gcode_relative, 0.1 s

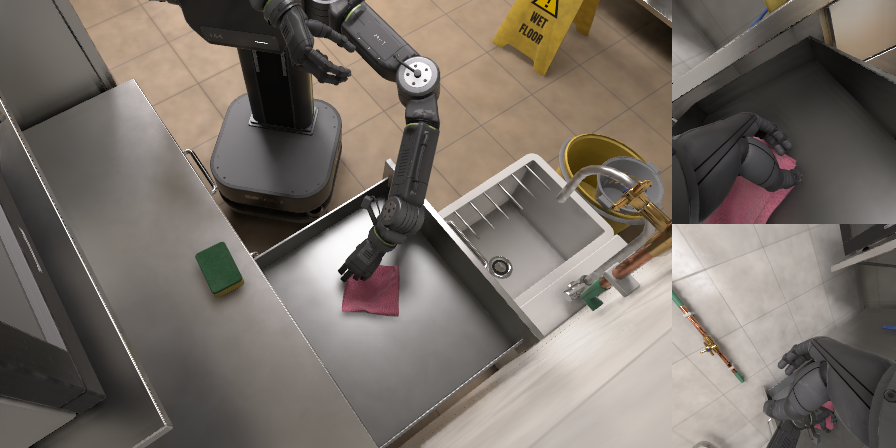R 449 321 499, 0 91 -42, 100 0 0, 44, tips 12 11 105, 20 68 106, 5 67 106, -8 34 56, -18 33 50. L 613 370 14, -7 -20 -98, -88 48 -4, 27, tips 13 -19 105, 20 -59 105, 5 -59 105, -8 -34 55, -18 -33 50. Camera 1042 416 1141, -42 -8 -90, -18 98 0

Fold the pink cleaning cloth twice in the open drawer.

T2 G91 G1 X0.0 Y0.0 Z0.0 A0.0 B0.0 C0.0 S8.9
T2 M100 (thumb) 0.5 -6.0 -1.7
T2 M100 (index) -0.5 3.5 -1.0
T2 M100 (middle) 0.0 3.2 -0.8
T2 M100 (ring) 0.0 0.0 -1.0
T2 M100 (little) 0.3 0.0 -1.5
